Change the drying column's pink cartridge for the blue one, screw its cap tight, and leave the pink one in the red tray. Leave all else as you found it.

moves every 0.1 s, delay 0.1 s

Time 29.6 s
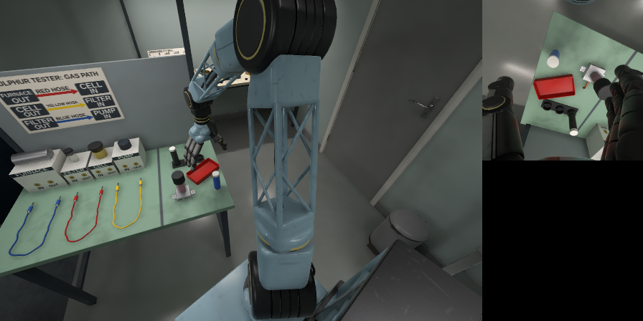C544 R463648414500600500421500439152t500408676i530590678m500590678r470590678e515515333

hold
R498500500500507500500t500503500i500497500m500497500r500497500
R495500499500518500500t500507500i500493500m500493500r500493500
R493500498500529500500t500510500i500490500m500490500r500490500
R492500498500536500500t500510499i500490499m500490499r500490499
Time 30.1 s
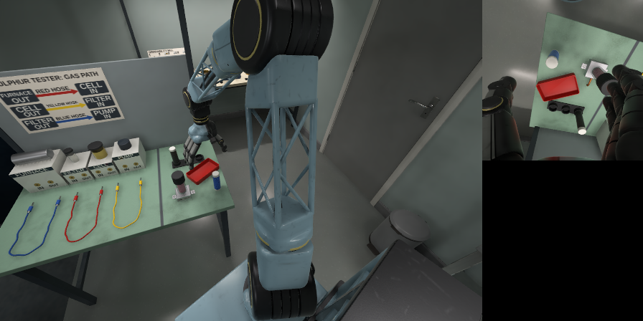C544 R461648414500600500408500460145t500415677i530583679m500583679r470583679e513515333

R491500499500540500500t500509499i500490499m500490499r500490499
R489500499500542500500t500507500i500490500m500490500r500490500
R488500498500542500500t500507500i500490500m500490500r500490500
R487501497500541500500t500507500i500489500m500489500r500489500
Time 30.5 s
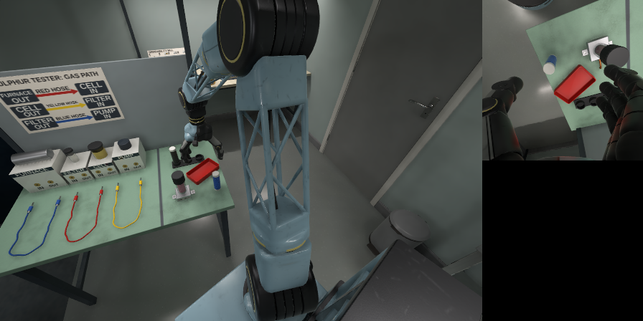C544 R457648414500600500402500520122t500424676i530570678m500570678r470570678e508515332

R486502497500541500500t500507500i500495500m500495500r500495500
R485502497500541500500t500508499i500495500m500495500r500495500
R484502497500540500500t500508499
R483502497500540500500t500500501i500497500m500497500r500497500
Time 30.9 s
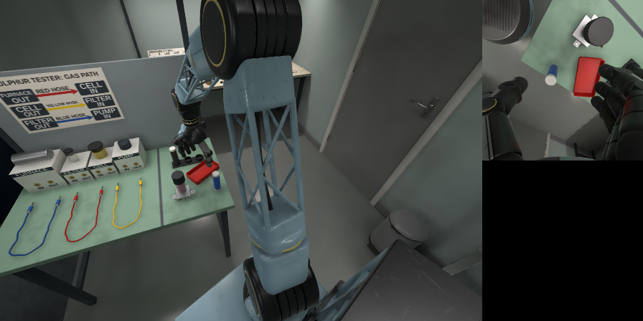C544 R450649412500600500432500573106t500433676i530562678m500562678r470562678e502515331

R483502498500540500500t500498500i500499500m500499500r500499500
R484503498500540500500t500501500i500499500m500499500r500499500
R485504497500540500500t500504499
R484505497500541500500t500513500i500493500m500493500r500493500
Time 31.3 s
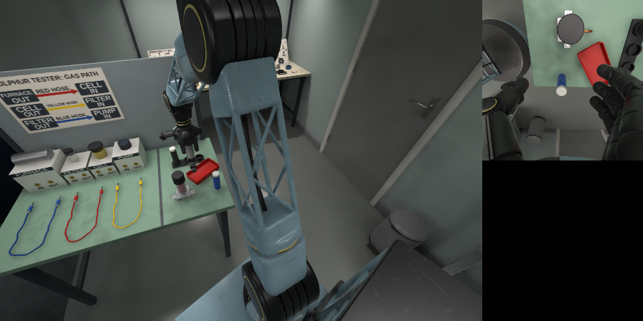C544 R443650411500600499486501599104t500434676i530561678m500561678r470561678e495517330

R484505497501541500500t500501500i500499500m500499500r500499500
R484505497501541500500t500501500i500501500r500501500
R484506497500542500500t500498500
R484507498500542500500
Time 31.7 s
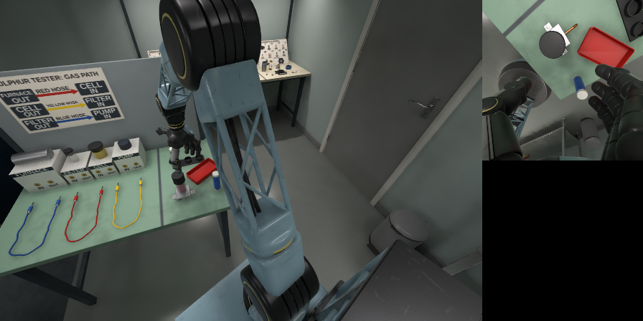C544 R437652410500600500547500589099t500438676i530560678m500560678r470560678e487518329

R485508497500542500500m500501500
R486508497500542500500
R488508497500542500500e485505498
R489509498501543500500e485505497
